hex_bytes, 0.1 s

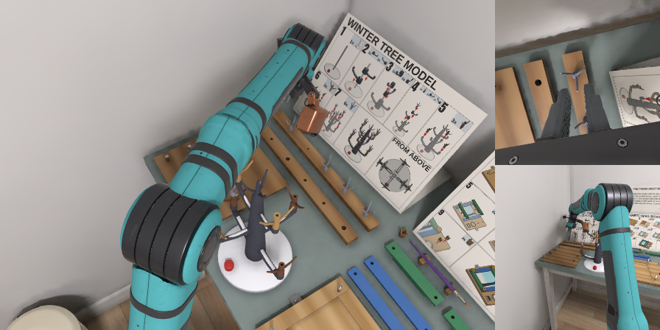R 93 851 825, -13 97 22, 86 0 52, 18. Base. Camera 925, 0 81 58, 100 0 0

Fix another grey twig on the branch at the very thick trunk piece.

7F77F4871800800800D67800800800
